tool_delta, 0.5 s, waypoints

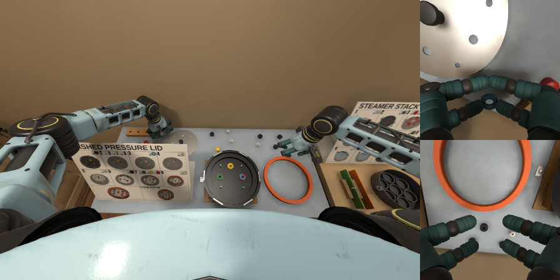R 342 544 248, 0 100 0, -99 0 -12, 29, tips 19 -23 109, 19 22 109, -19 22 109, -19 -23 109. L -257 651 405, 0 100 0, -86 0 -51, 0, tips 19 5 109, 19 -7 108, -19 -16 108, -19 15 108. Base. Head 0 60. Camera 680, 0 87 49, 100 0 0

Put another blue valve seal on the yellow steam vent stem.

R500500500500500500501t500501500i500500500m500500500r500500500 L671404464500501507500t500498499i500503498m500502499r500497499 B500500500
